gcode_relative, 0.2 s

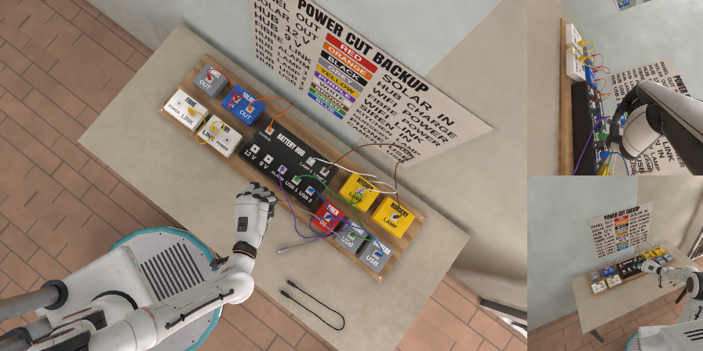R 655 74 167, 69 8 -72, 25 90 35, 0, tips 25 52 155, 26 78 157, 9 64 89, -15 61 80, -32 60 72. Base. Camera 592 -3 1277, 7 13 -99, 86 -51 0

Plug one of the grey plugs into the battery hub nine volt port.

G91 G1 X7.9 Y22.7 Z-0.3 A-3.6 B-4.4 C2.6 S0.6
